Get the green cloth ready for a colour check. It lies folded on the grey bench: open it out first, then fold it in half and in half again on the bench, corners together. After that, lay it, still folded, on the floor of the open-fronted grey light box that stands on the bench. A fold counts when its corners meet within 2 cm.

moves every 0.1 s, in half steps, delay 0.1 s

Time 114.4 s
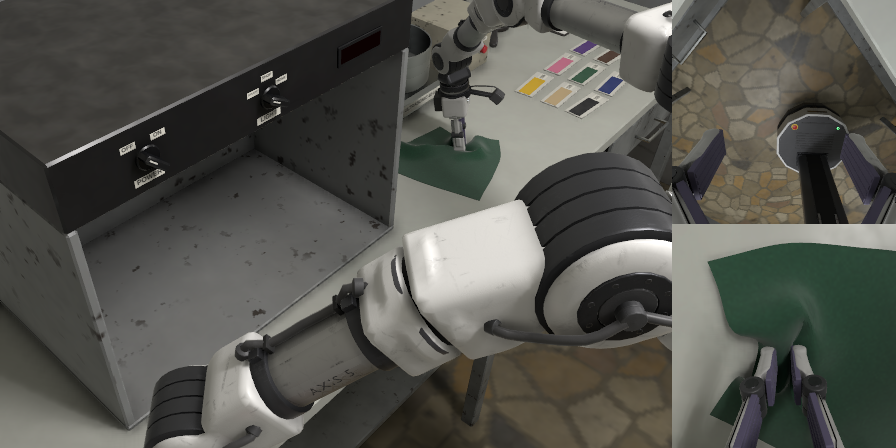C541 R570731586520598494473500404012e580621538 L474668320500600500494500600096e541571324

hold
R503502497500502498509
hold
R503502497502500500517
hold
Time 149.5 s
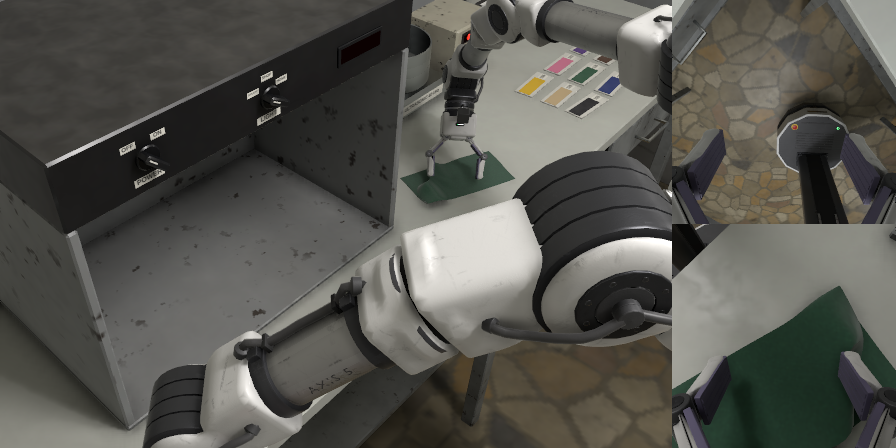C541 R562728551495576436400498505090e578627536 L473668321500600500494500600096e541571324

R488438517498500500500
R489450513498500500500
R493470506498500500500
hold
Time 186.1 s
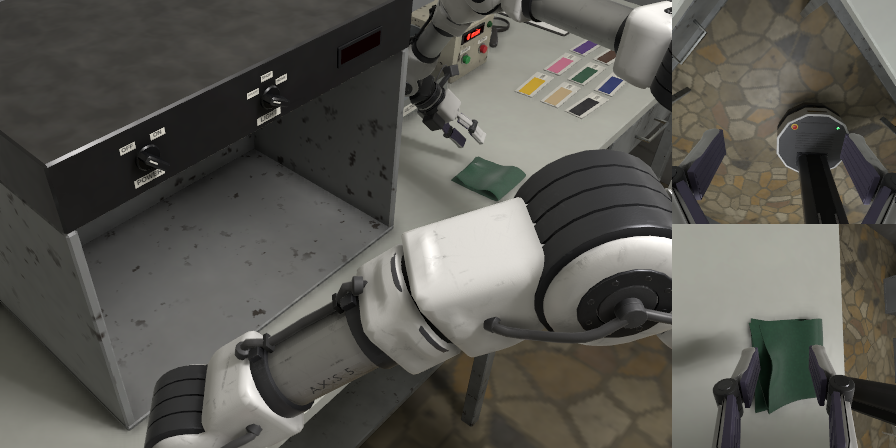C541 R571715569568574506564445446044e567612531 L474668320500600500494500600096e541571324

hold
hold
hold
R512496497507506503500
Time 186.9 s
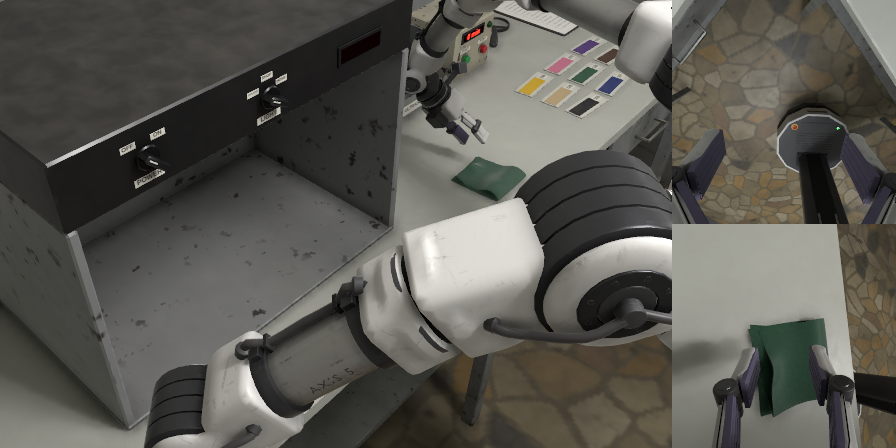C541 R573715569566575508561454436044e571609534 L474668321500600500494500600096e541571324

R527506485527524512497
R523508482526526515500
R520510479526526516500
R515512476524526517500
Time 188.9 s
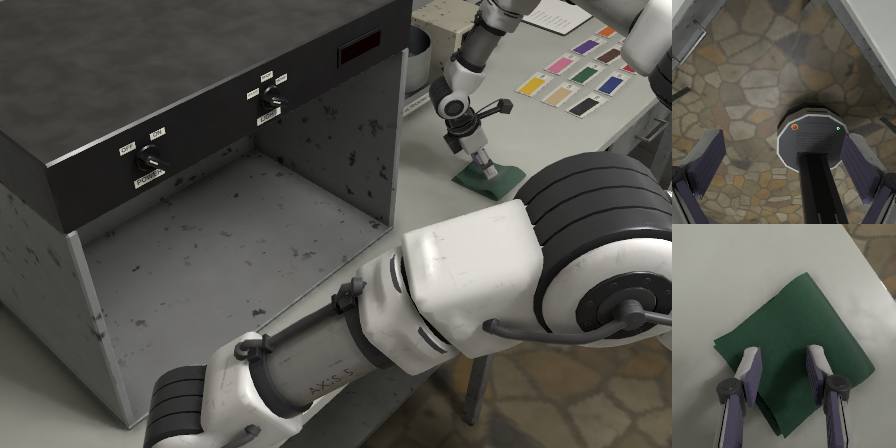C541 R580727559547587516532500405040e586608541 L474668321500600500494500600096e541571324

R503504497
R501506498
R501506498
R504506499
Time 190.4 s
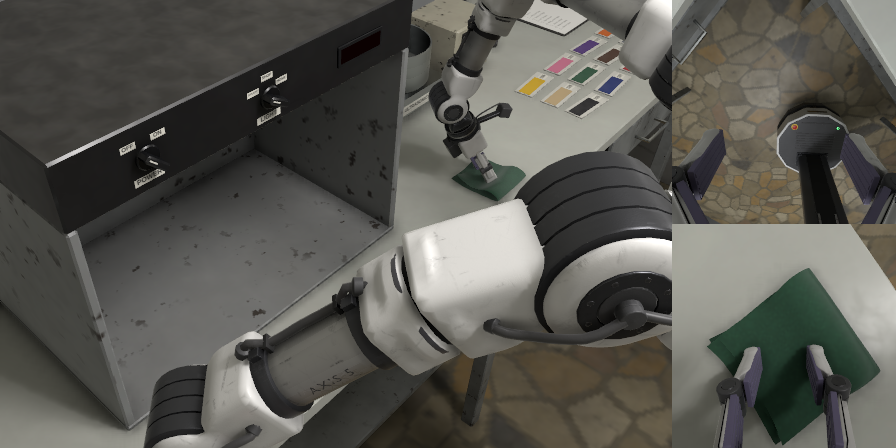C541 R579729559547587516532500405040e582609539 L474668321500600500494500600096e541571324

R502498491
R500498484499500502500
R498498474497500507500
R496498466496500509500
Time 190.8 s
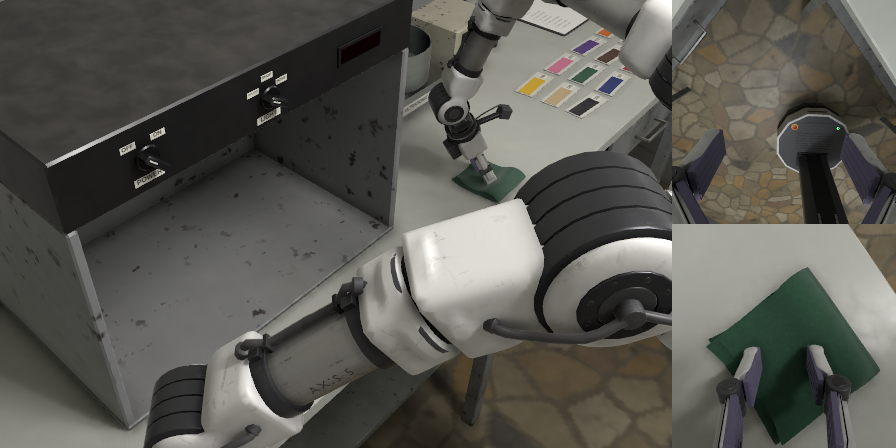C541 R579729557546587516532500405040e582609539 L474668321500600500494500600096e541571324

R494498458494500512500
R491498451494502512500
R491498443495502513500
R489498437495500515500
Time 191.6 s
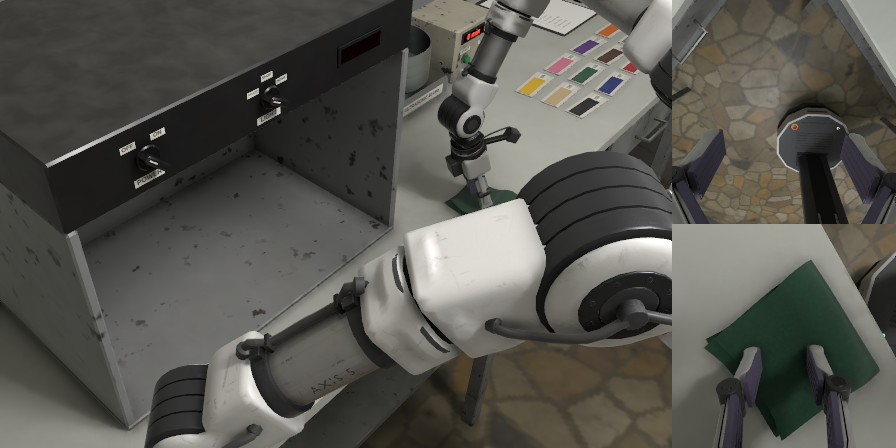C541 R573730535530595510532500405040e589607542 L474668321500600500494500600096e541571324

R486498429495502513500
R487498433494502512500
R489500437496500507500
R489498443497500505500
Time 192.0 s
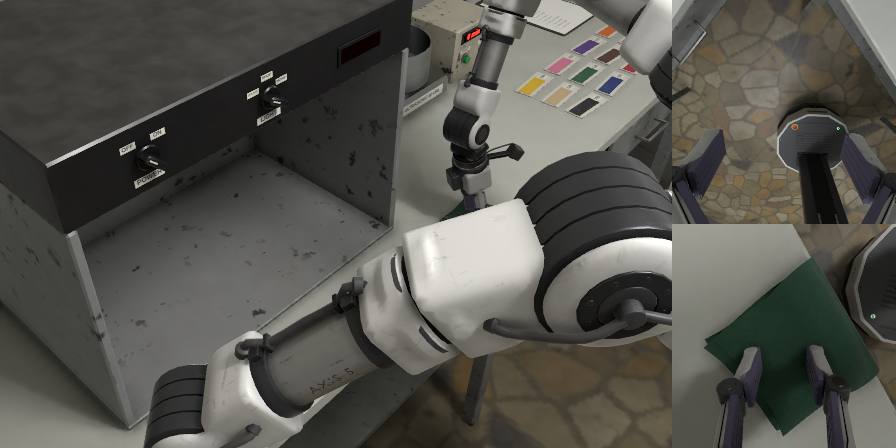C541 R570730522522597508531500405040e582605539 L474668321500600500494500600096e541571324

R490498447497500503500
R492500457
R494500464
R498498474
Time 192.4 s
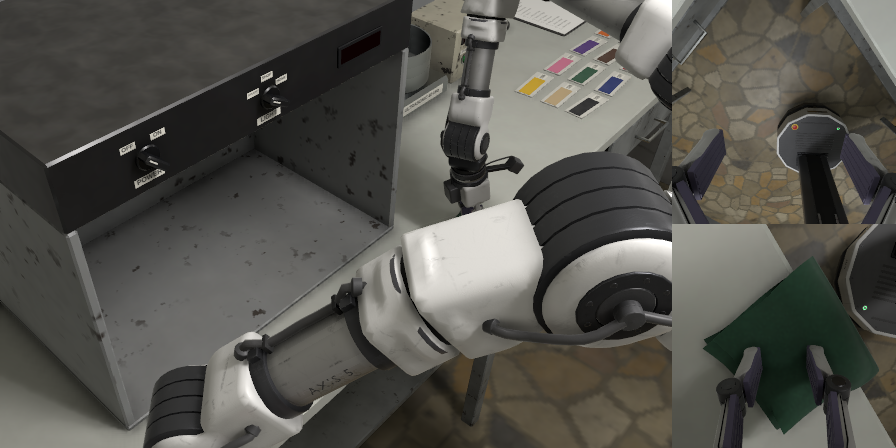C541 R567730512521598507531500405040e569603533 L474668320500600500494500600096e541571324

R500500482
hold
R501500496
hold
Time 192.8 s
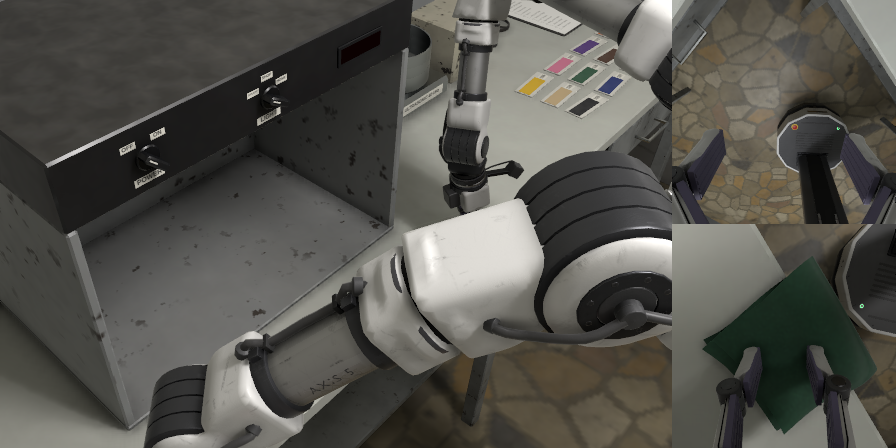C541 R567730509521598506531500405040e564602529 L474668321500600500494500600096e541571324

hold
R501474496
R500450490500498502500
R491428471504492501500
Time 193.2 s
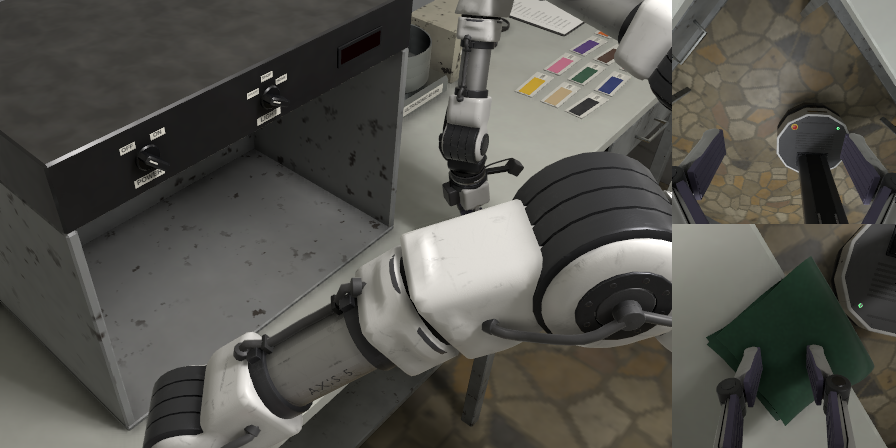C541 R566727509520598506531500405040e566601530 L473668321500600500494500600096e541571324

R483418453512486499503
R481408445520482497500
R487410452528484496503
R494424466534488494500
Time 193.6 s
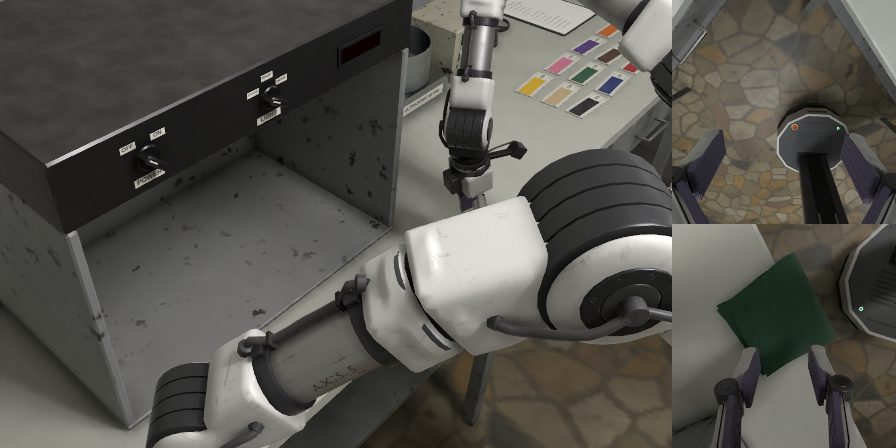C541 R563710500519597518540509409045e565590528 L474668321500600500494500600096e541571324

R502446483537492493500
R508468492540494495500
R513484495540494495504
R518500496540494495500
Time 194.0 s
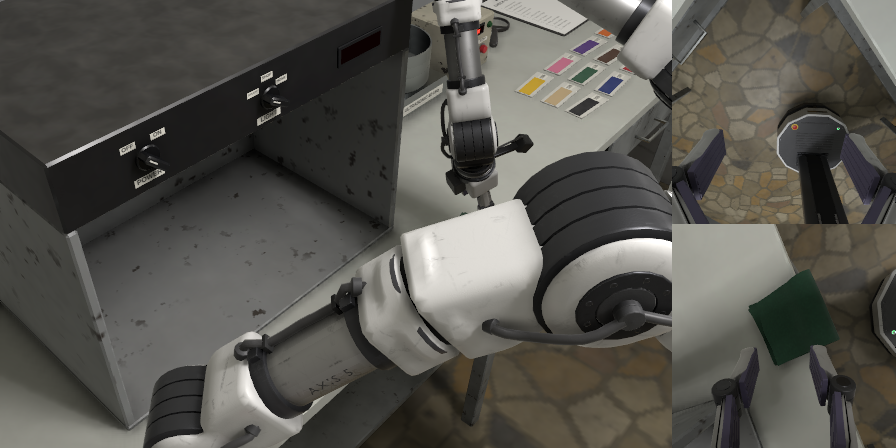C541 R563701497521589540545528415046e545579503 L474668320500600500494500600096e541571324

R521512495538494497500
R527520494539490499500
R534524494537486500504
R538526497535482502500
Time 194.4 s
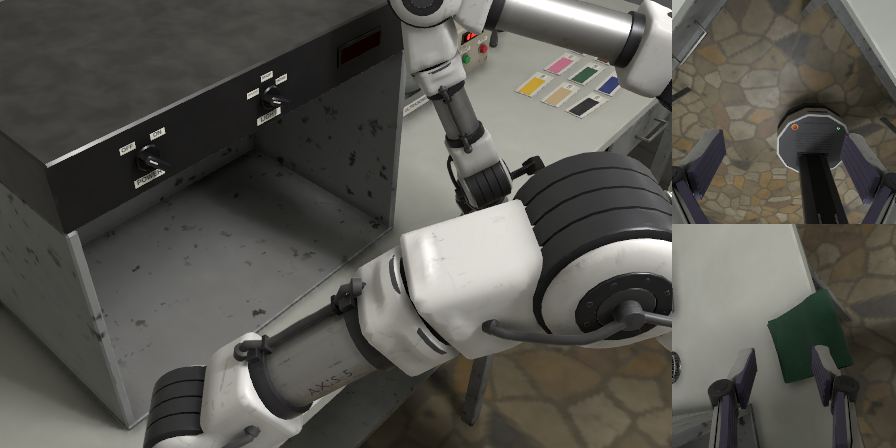C541 R567703496519572567551551431052e529590472 L473668320500600500494500600096e541571324

R541524499532480505500
R539522499528476508500
R537520502525474511500
R533520501520472516500
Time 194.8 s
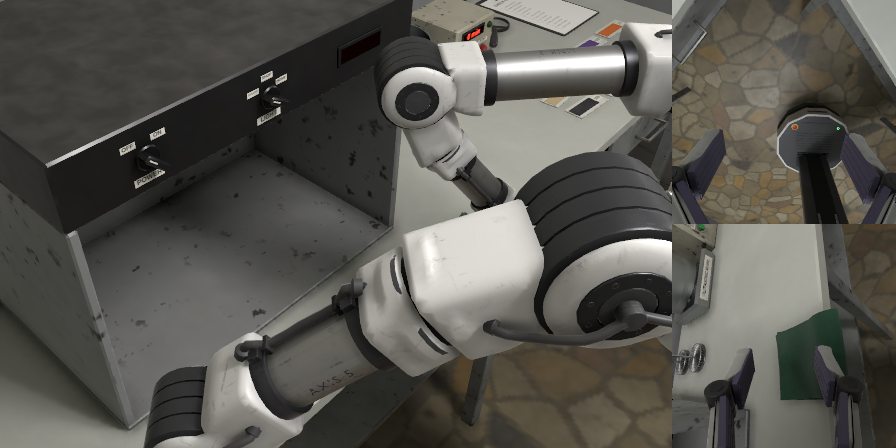C541 R575709495505555583558567453054e525614449 L474668320500600500494500600096e541570324

R530522497513470522503
R525528494506470525503
R525534492500474529500
R527544492493482532500
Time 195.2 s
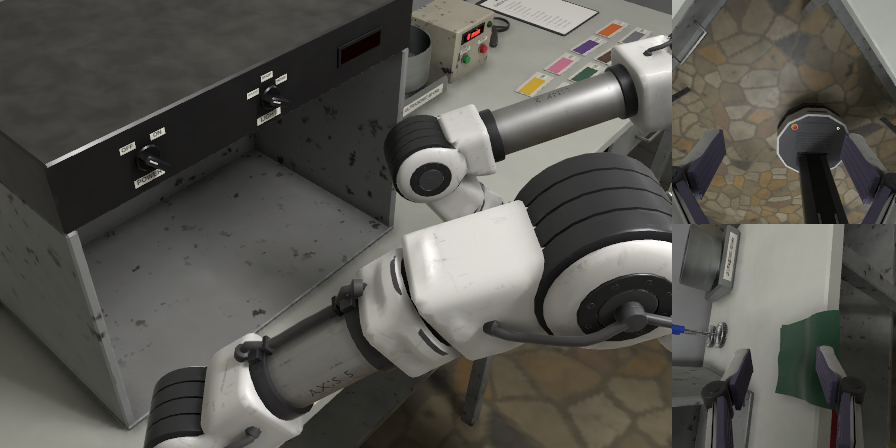C541 R580714494480547586554579470057e530638441 L474668320500600500494500600096e541571324

R527554494487488532500
R520560499487492525500
R510562506490496519500
R491552514494498512500
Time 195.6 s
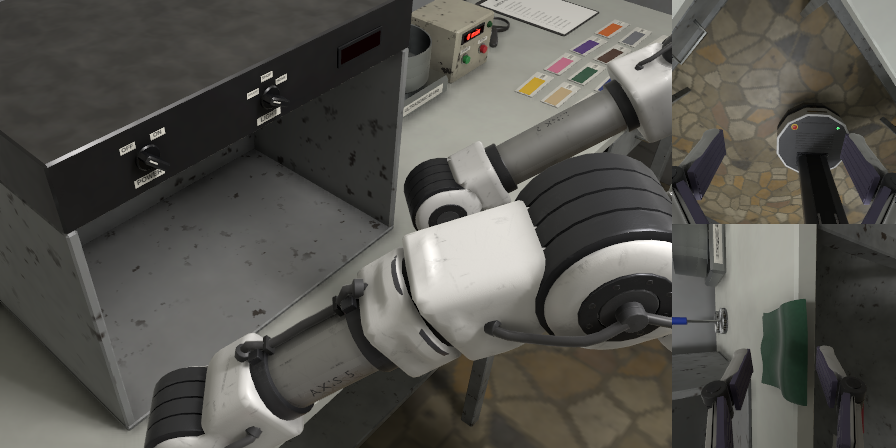C541 R584725493464547581540586468057e538657443 L474668320500600500494500600096e541571324

R480538521
R483518516
R495506505
hold
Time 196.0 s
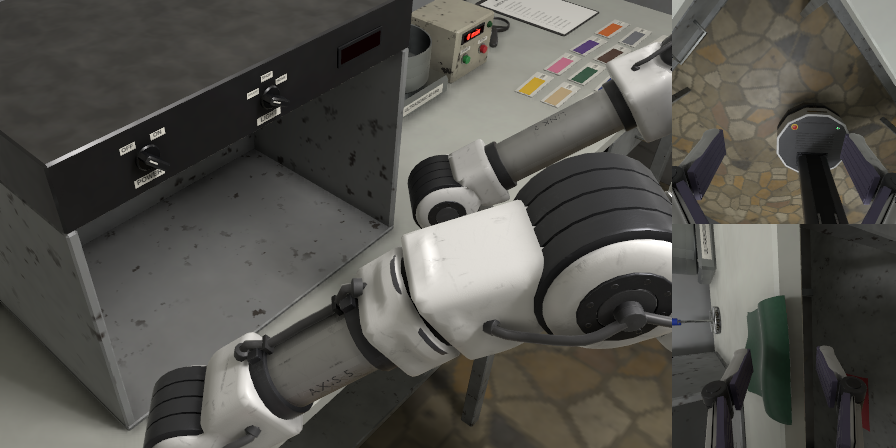C541 R581732497462546580537587467057e540661450 L474668320500600500494500600096e541571324

hold
R502498500
hold
hold
R500502502
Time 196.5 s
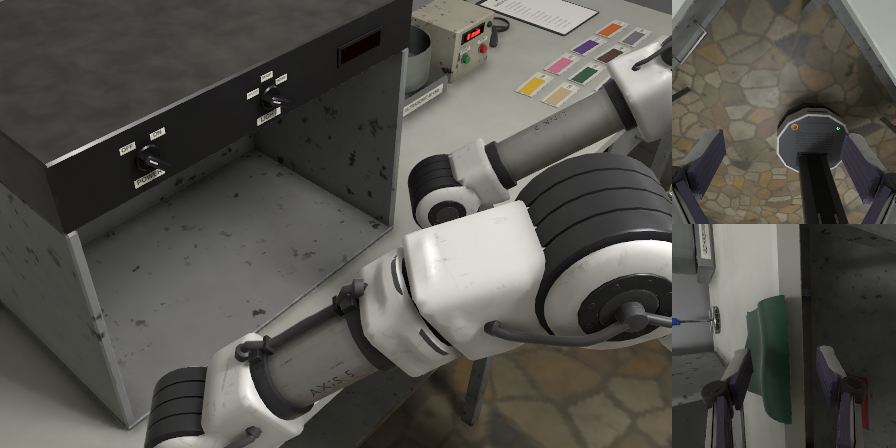C541 R581732497462547580537587467057e539661451 L474668320500600500494500600096e541571324

hold
R502500501
hold
hold
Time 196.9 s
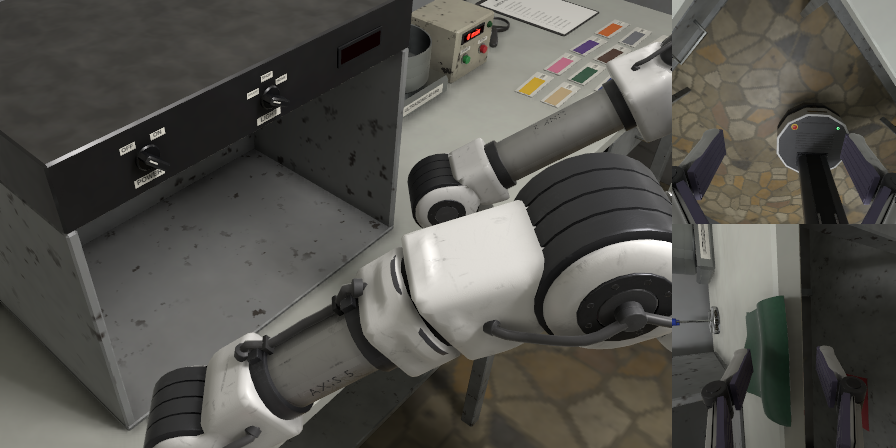C541 R581732497462547580537587467057e539661451 L474668320500600500494500600096e541571324

hold
R489500505
R476502510500500500497
R473502517
R478500520500500500488
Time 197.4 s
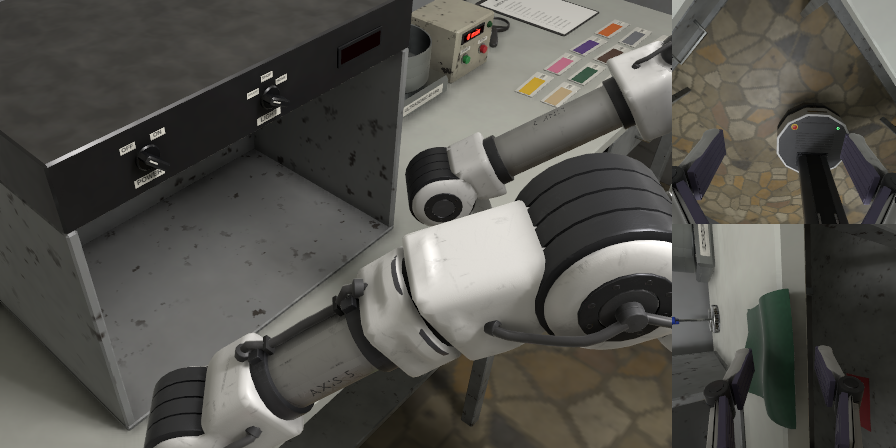C541 R578733498462547580537587467054e538660453 L474668320500600500494500600096e541571324

R486496511
R497492503500500500485
R505490495
R506492492500500500484
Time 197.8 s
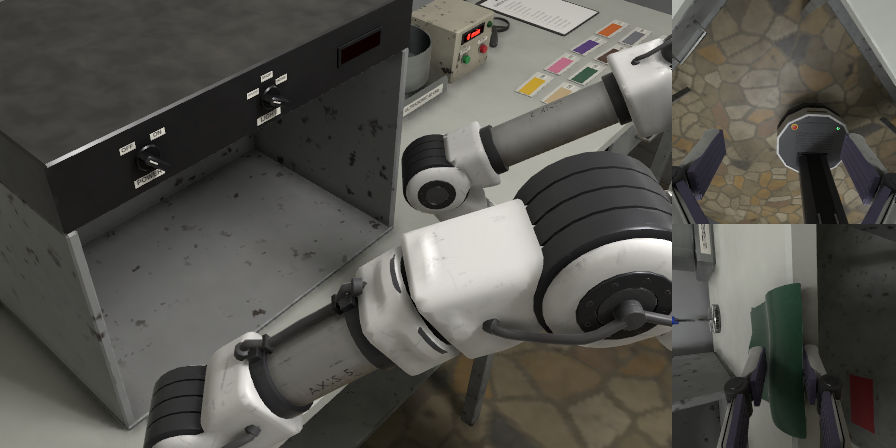C541 R576732501462547580537587467029e537657457 L474668320500600500494500600096e541571324

R508494492
R509498494500500500491
R509502494500500500492
R509504494500500500495
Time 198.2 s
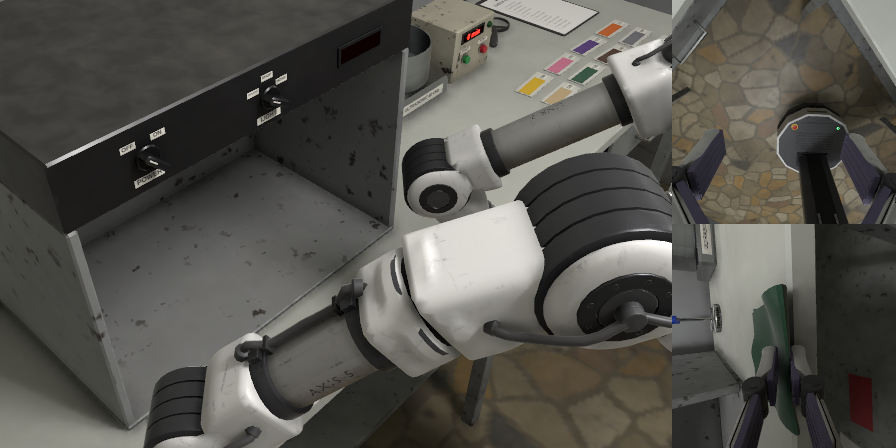C541 R577731499462547580537587467010e537657455 L474668320500600500494500600096e541571324

R507502496500500500495
hold
R502500500
R502498500
R502494500
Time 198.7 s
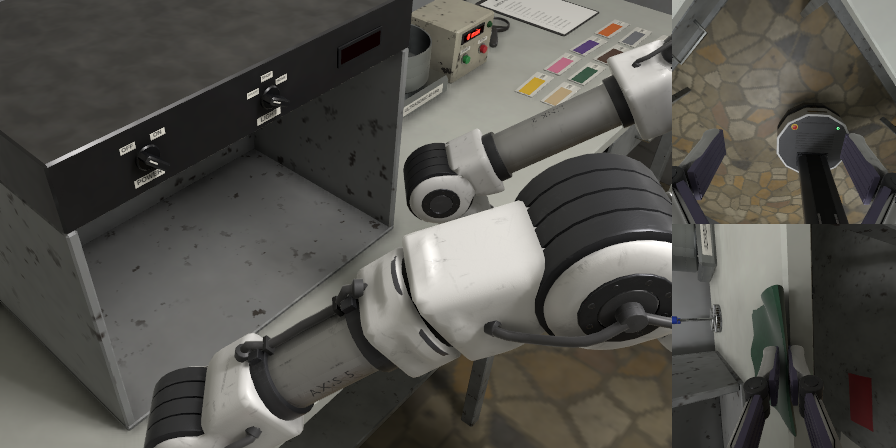C541 R578732498462547580537587467008e538658454 L474668320500600500494500600096e541571324

R502492501
R500484502
R499478502
R499484502
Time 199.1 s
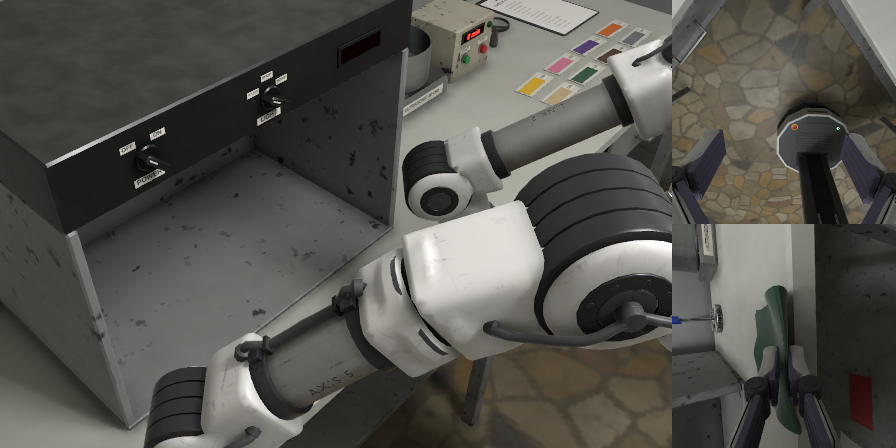C541 R577730498462547580537587467007e537657454 L474668320500600500494500600096e541571324

hold
R502498500
hold
hold
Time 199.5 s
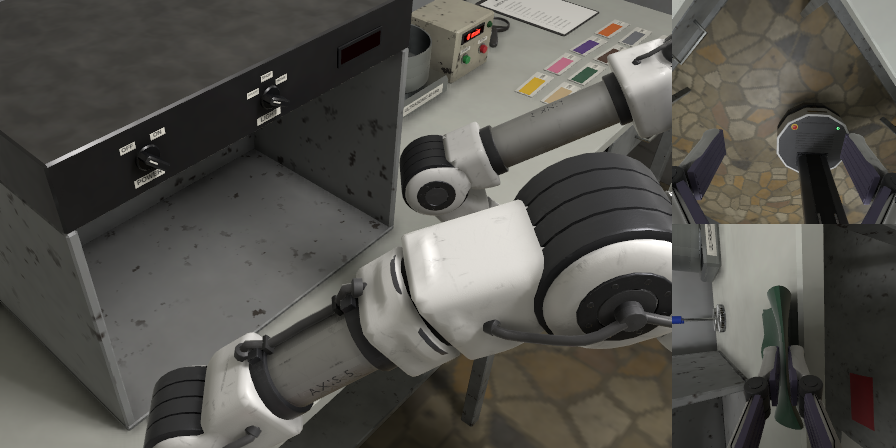C541 R577728499462547580538587467007e536655455 L474668320500600500494500600096e541571324

R500496500
R495478503
R487456505
R483438506
R481430505
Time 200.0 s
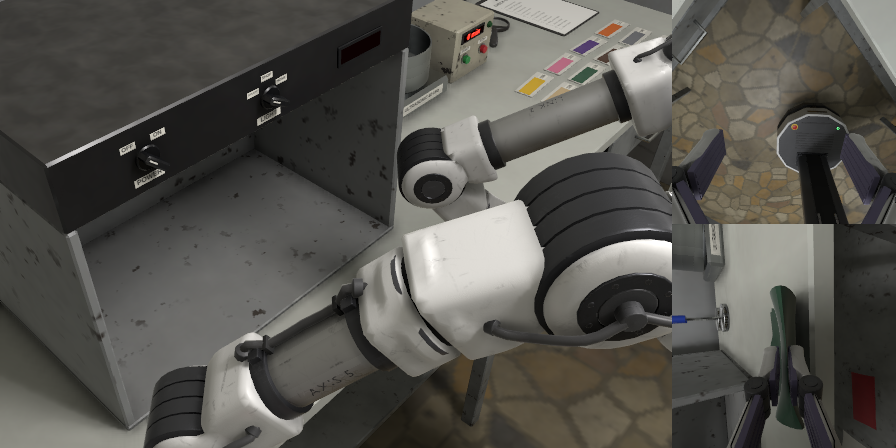C541 R576724499462547579538586466007e534652456 L474668320500600500494500600096e541571324

R469422497
R452422487502500501500
R435434468
R424452454
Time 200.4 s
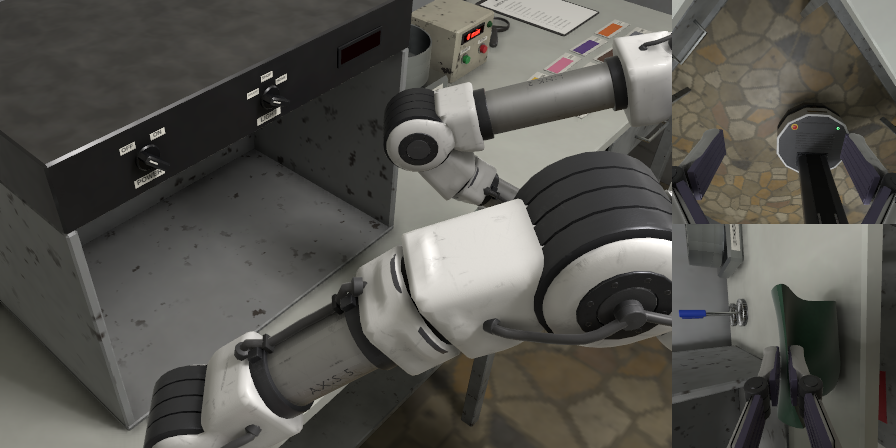C541 R569709499462548579538586466007e528635457 L474668321500600500494500600096e541571324

R414468448
R411480451
R405488454
R406492458
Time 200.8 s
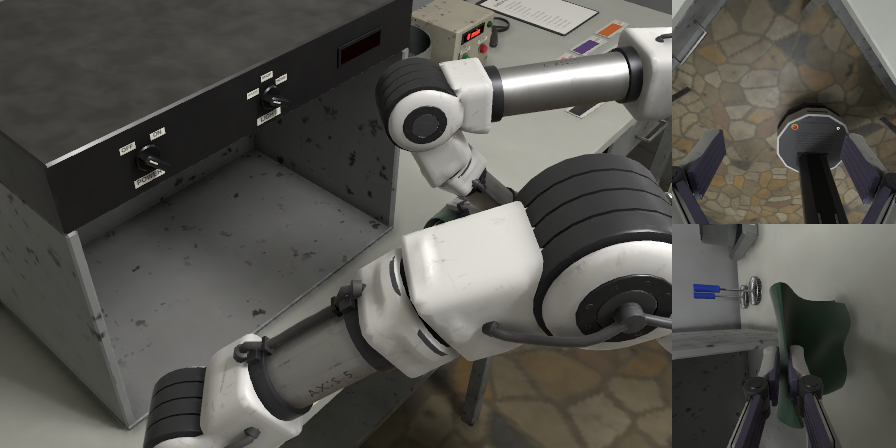C541 R551702489462546580537587467007e526614438 L474668320500600500494500600096e541571324

R406494464
R403496469
R398498474
R399498480
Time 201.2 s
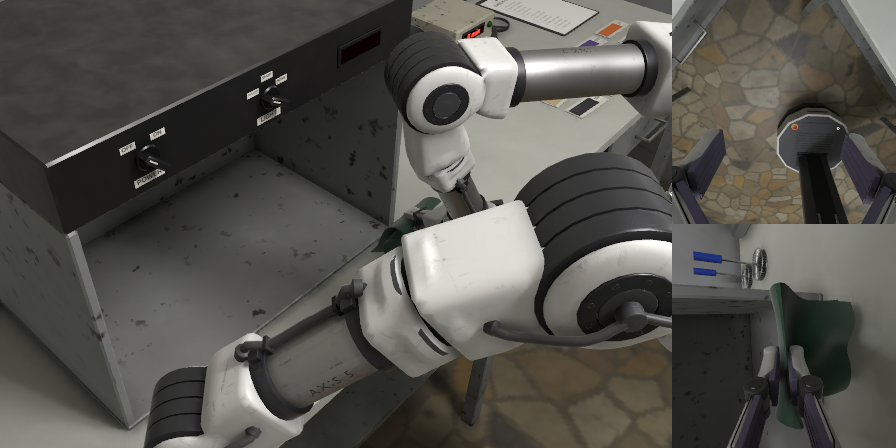C541 R531701481462546580537587467007e528601429 L474668320500600500494500600096e541571324

R400498486
R400498492
R399498497
R397498499
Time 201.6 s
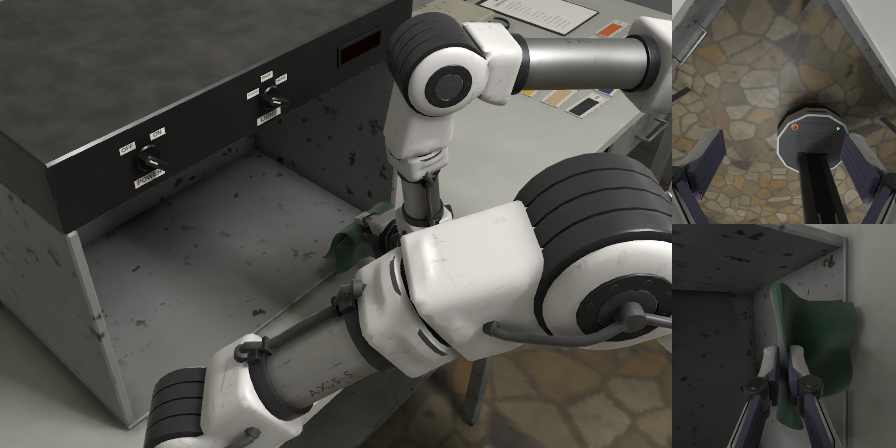C541 R510701478463547580537587467007e528597431 L474668320500600500494500600096e541570324

R398498503
R399500507
R399502509
R400502511
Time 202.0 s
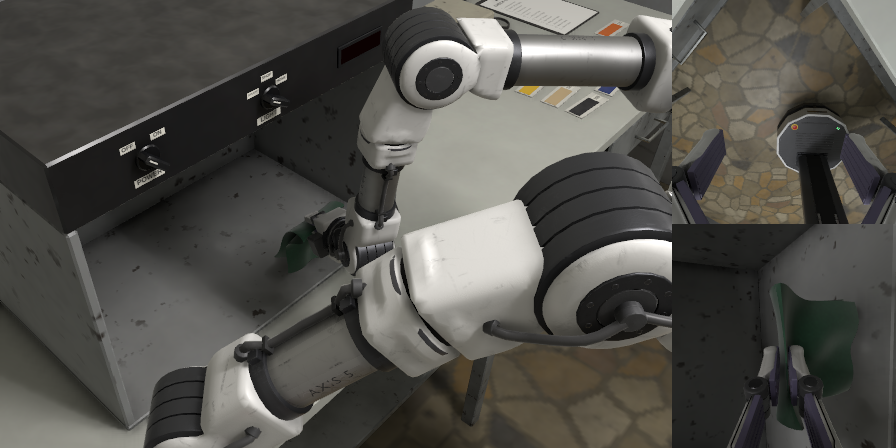C541 R487701478463547580537587467007e527598436 L474668320500600500494500600096e541570324

R398502513
R401502515
R403504516
R407506515
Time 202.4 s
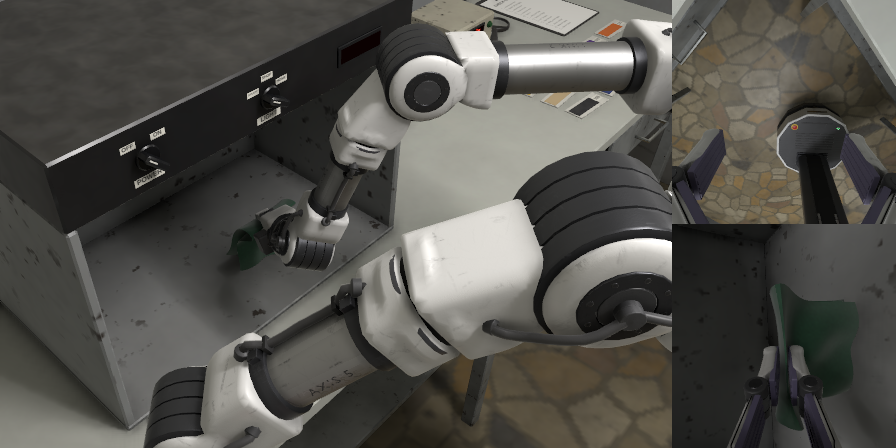C541 R469701480463547580538586467007e525607441 L474668320500600500494500600096e541570324

R427510515
R450512514
R477508507
R497502503
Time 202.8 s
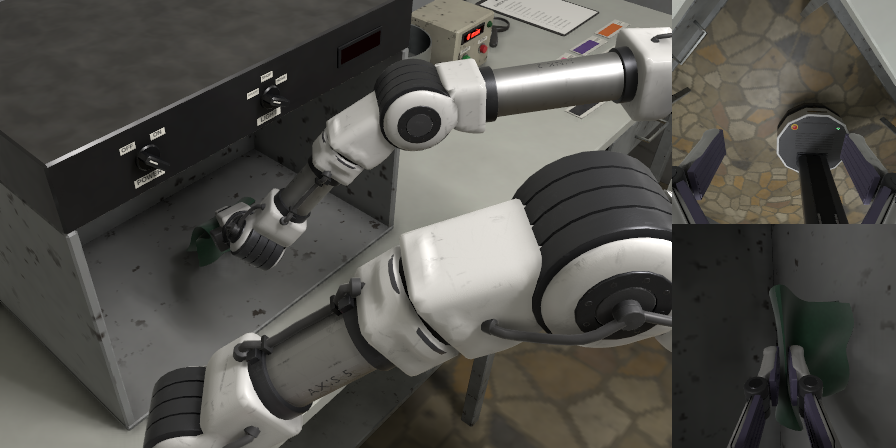C541 R450703483463547580538586466007e526621445 L473668320500600500494500600096e541570324

hold
hold
hold
hold
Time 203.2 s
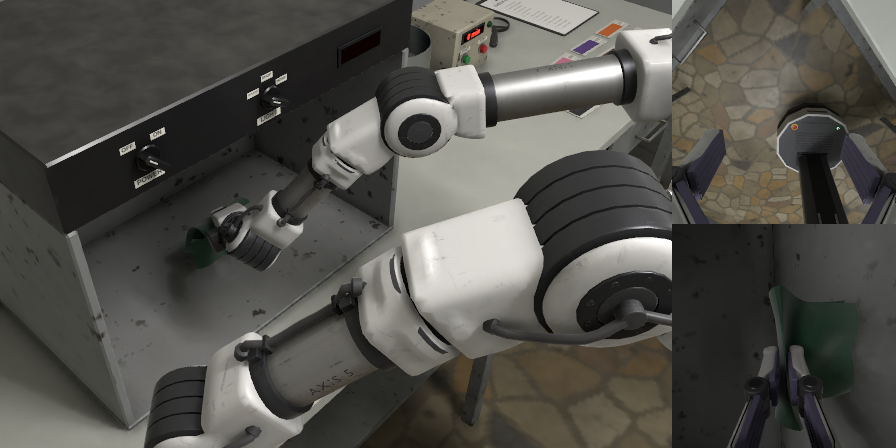C541 R448704484462547580537587467007e526622445 L474668320500600500494500600096e541570324

hold
R509498502
hold
hold
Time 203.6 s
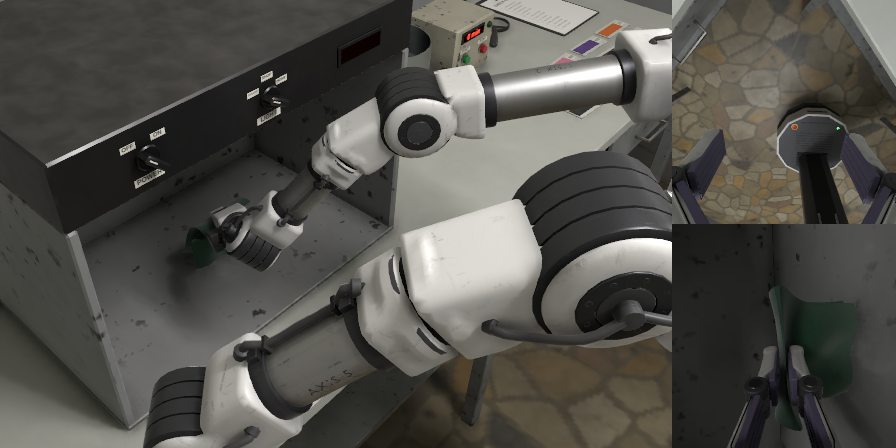C541 R448704484462547580537587467007e526622445 L474668320500600500494500600096e541570324

hold
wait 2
R510510491
R518522481500500502500
R529524473
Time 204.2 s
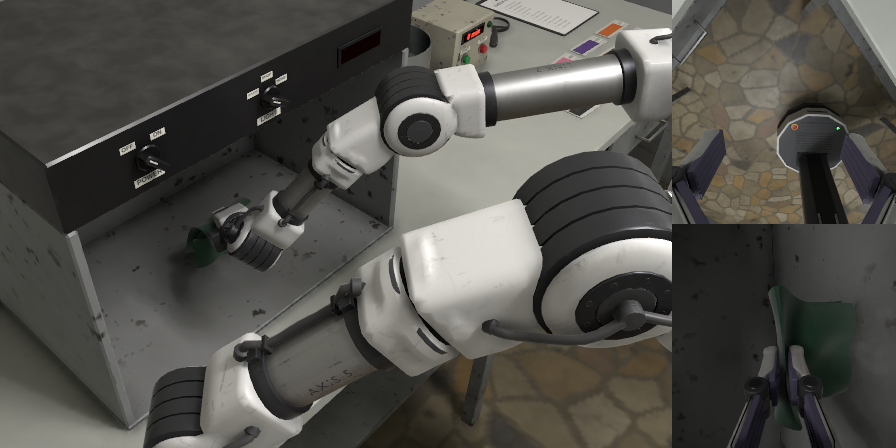C541 R449705483462547580537587467007e526622445 L474668320500600500494500600096e541570324

R536520471502502501500
R538518471502502501500
R540520470
R538522471
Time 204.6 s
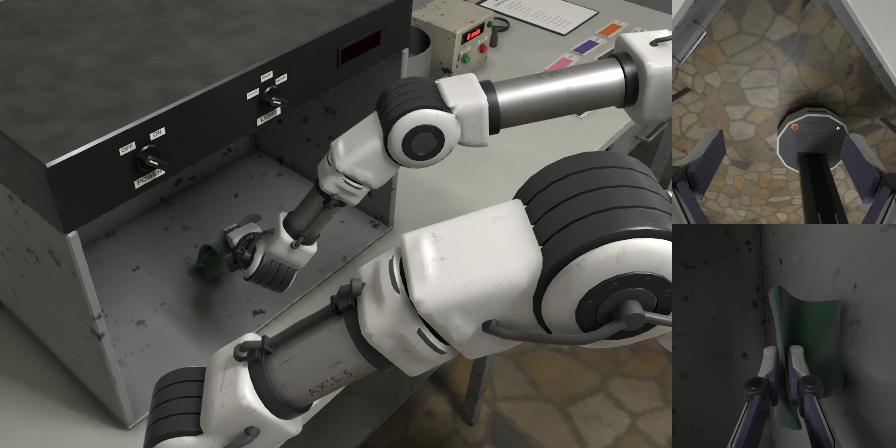C541 R455710478462545580536588468007e526624441 L474668320500600500494500600096e541570324

R537526473500500502500
R533530476
R531532476
R530534477
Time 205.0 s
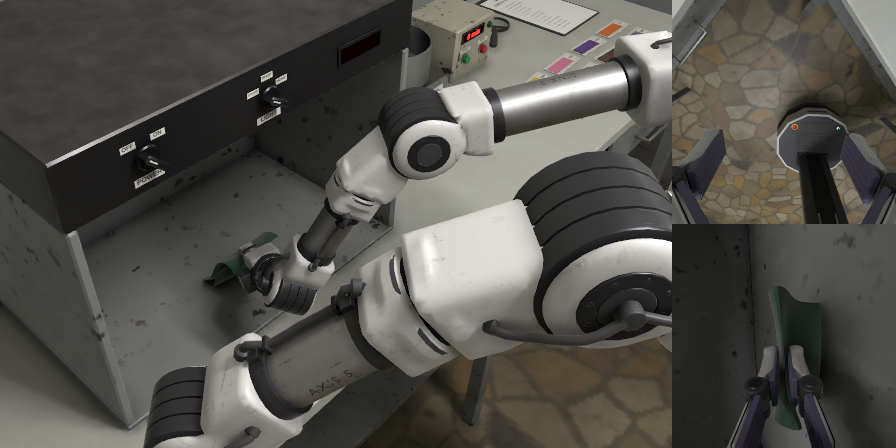C541 R462715472461545581535588468007e527625436 L474668320500600500494500600096e541570324

R530536479502500501500
R527536483
R522532487502500501500
R515518492
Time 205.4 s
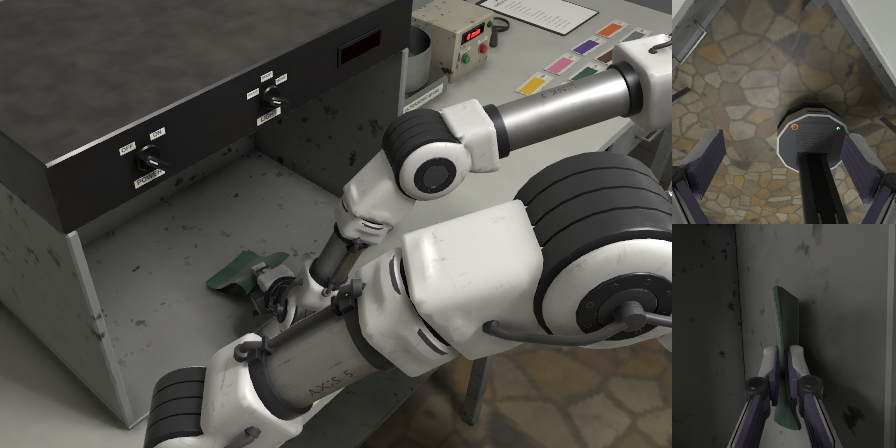C541 R467723467461544581535589469007e529632433 L474668320500600500494500600096e541570324

R507506496500500502500
hold
hold
hold
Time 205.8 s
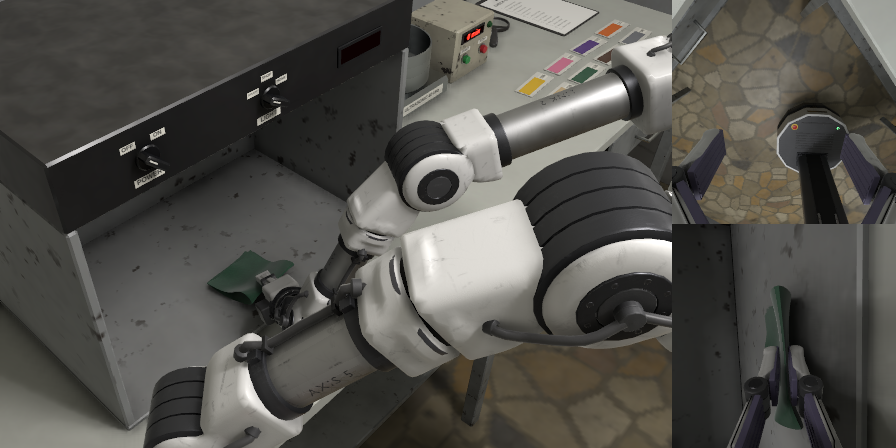C541 R468726466461543581534589469007e530635432 L474668320500600500494500600096e541570324

hold
hold
R502496501
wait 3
R500494502500500500510
R499492504500500500521
R499490504
R500490502
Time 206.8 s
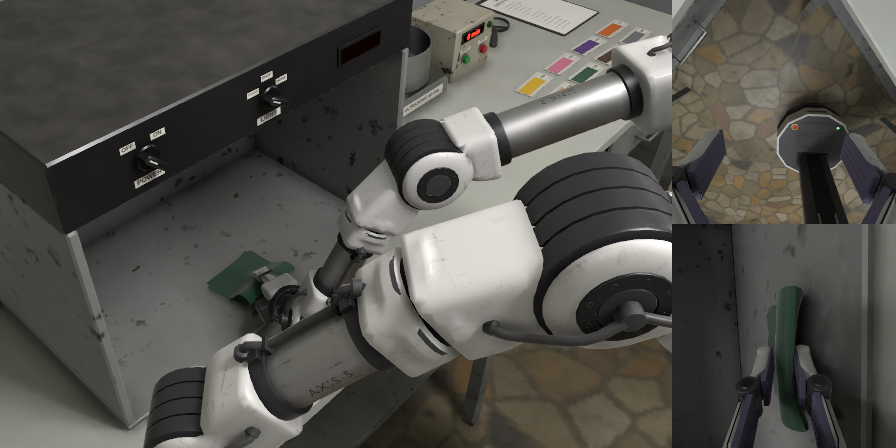C541 R468725466461543581534589469026e530634433 L474668320500600500494500600096e541570324

R514490491
R530494477500500500504
R543494465
R548488460500500500514
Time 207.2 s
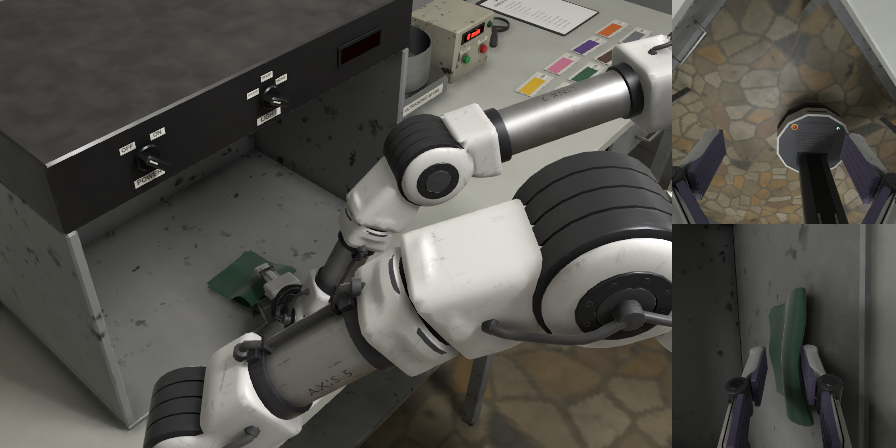C541 R469724465461543581534589469031e530631431 L474668320500600500494500600096e541570324

R551474455
R557460454500500500514
R559450453497502497500
R561446453494502491510
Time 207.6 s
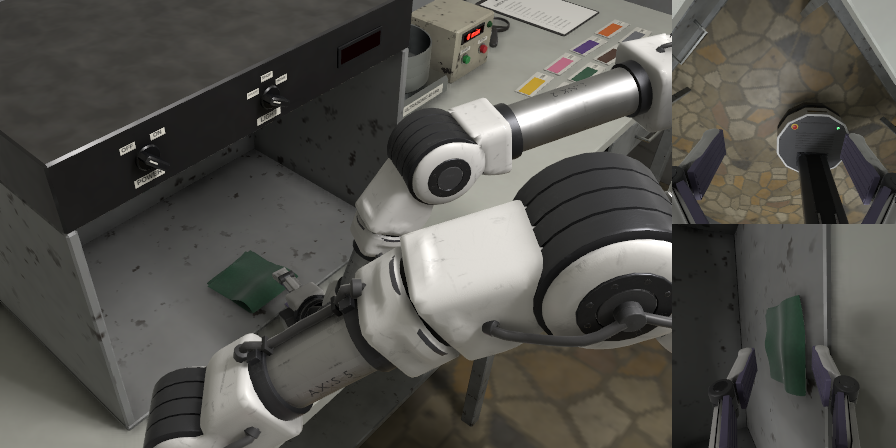C541 R479721457460543581534589470050e531623422 L474668320500600500494500600096e541570324

R558444456491502488500
R544456467491502490500
R523476484
hold
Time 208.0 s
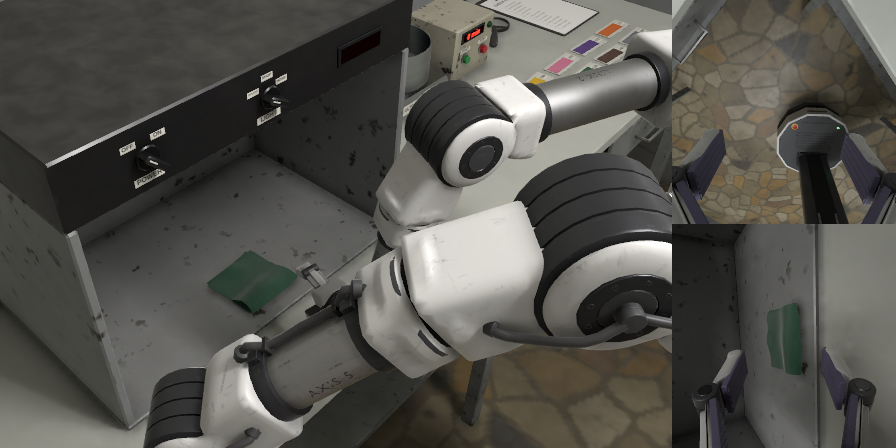C541 R490710447462549579539585466066e535607411 L474668320500600500494500600096e541570324

hold
R501500504
hold
hold
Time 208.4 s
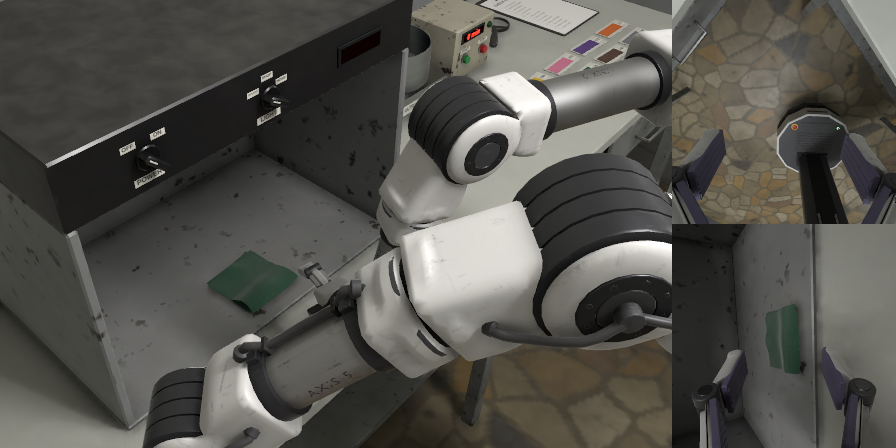C541 R492709446464551578540584464066e535606410 L473668320500600500494500600096e541570324

hold
hold
hold
hold
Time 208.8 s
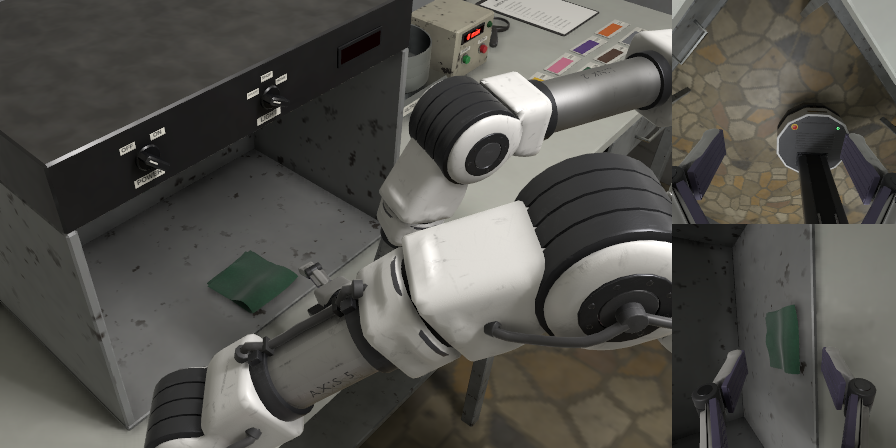C541 R492708446464550578540584464066e535606410 L474668320500600500494500600096e541570324

hold
hold
hold
hold
